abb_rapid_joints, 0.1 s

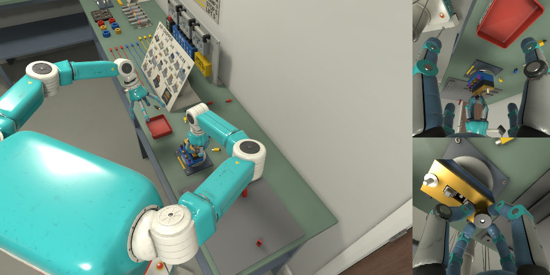R joints 73 33 -79 79 81 -77 -164, 502 -130 111, 1 1 -100, -72 -69 -1, 30, tips 0 -22 123, 22 0 123, 0 22 123, -21 0 123. L joints 80 37 -87 57 -58 65 61, 567 137 168, -8 -44 -90, 81 49 -32, 126, tips 0 73 123, 73 0 123, 0 -73 123, -73 0 123. Torso joints 581. Base. Camera -145 -409 1057, 59 22 -77, 39 -92 3
T_ROB_R: MoveAbsJ [73.1,33.4,-79.3,79.0,81.2,-76.8,-163.7], vmax, fine, tool0;
T_ROB_R: g_MoveTo 30.2;
T_ROB_R: Set_thumb [0.0,-21.9,122.7];
T_ROB_R: Set_index [21.6,0.0,123.1];
T_ROB_R: Set_middle [0.0,21.8,123.1];
T_ROB_R: Set_ring [-20.9,0.0,123.4];
T_ROB_L: MoveAbsJ [80.2,36.9,-86.7,57.4,-57.6,65.5,60.6], vmax, fine, tool0;
T_ROB_L: g_MoveTo 126.1;
T_ROB_L: Set_thumb [0.0,72.7,123.1];
T_ROB_L: Set_index [72.8,0.0,123.1];
T_ROB_L: Set_middle [0.0,-72.8,123.1];
T_ROB_L: Set_ring [-72.8,0.0,123.1];
Set_torso [581.0];
Set_base [0.0,0.0,0.0];

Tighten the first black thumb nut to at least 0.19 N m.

T_ROB_R: MoveAbsJ [72.9,33.4,-79.5,78.8,81.2,-77.0,-141.9], vmax, fine, tool0;
T_ROB_R: g_MoveTo 22.6;
T_ROB_R: Set_thumb [0.0,-17.9,123.7];
T_ROB_R: Set_index [17.6,0.0,123.1];
T_ROB_R: Set_middle [0.0,17.8,123.0];
T_ROB_R: Set_ring [-17.5,0.0,123.4];
T_ROB_L: MoveAbsJ [80.2,36.9,-86.6,57.3,-57.5,65.6,60.6], vmax, fine, tool0;
Set_torso [580.1];
Set_base [0.0,-0.1,0.0];
